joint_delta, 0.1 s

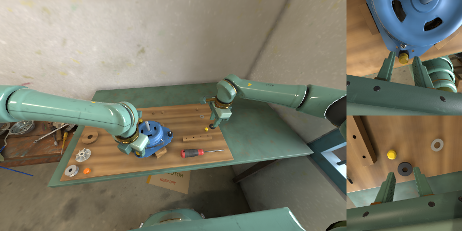R joints 89 49 -94 99 -126 94 -68, 501 -254 59, 0 2 -100, 100 0 0, 36. L joints 104 32 -111 125 108 -86 88, 372 110 82, 0 1 -100, -50 -87 -1, 34. Torso joints 290. Base. Camera 163 -9 522, 65 -7 -75, -11 -99 0

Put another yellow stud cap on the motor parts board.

R527478522519524531519500 L501500500501500500501466 B500500500
